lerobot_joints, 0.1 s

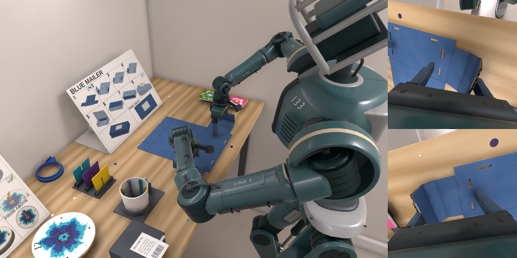R joints 63 75 -93 109 -109 67 -129, 360 -379 18, -1 -3 -100, 22 97 -4, 101. L joints 63 8 -86 79 76 -68 55, 423 -96 32, -8 -35 -93, 21 91 -36, 82. Torso joints 446. Base. Camera 224 749 869, 18 -77 -61, -98 -22 -1
{"right_j1.pos": 63.3, "right_j2.pos": 75.2, "right_j3.pos": -93.1, "right_j4.pos": 109.4, "right_j5.pos": -108.5, "right_j6.pos": 67.0, "right_j7.pos": -128.5, "right_grip.pos": 91, "left_j1.pos": 62.8, "left_j2.pos": 8.1, "left_j3.pos": -85.8, "left_j4.pos": 78.9, "left_j5.pos": 75.7, "left_j6.pos": -67.5, "left_j7.pos": 55.2, "left_grip.pos": 75, "t1.pos": 446.2, "forward.pos": 0.0, "left.pos": 0.0, "turn_left.pos": 0.0}

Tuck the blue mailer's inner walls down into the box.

{"right_j1.pos": 62.9, "right_j2.pos": 74.0, "right_j3.pos": -93.3, "right_j4.pos": 109.0, "right_j5.pos": -109.4, "right_j6.pos": 67.0, "right_j7.pos": -127.5, "right_grip.pos": 91, "left_j1.pos": 63.9, "left_j2.pos": 7.0, "left_j3.pos": -86.2, "left_j4.pos": 79.2, "left_j5.pos": 76.3, "left_j6.pos": -66.9, "left_j7.pos": 56.6, "left_grip.pos": 75, "t1.pos": 445.3, "forward.pos": -0.2, "left.pos": 0.0, "turn_left.pos": 0.0}
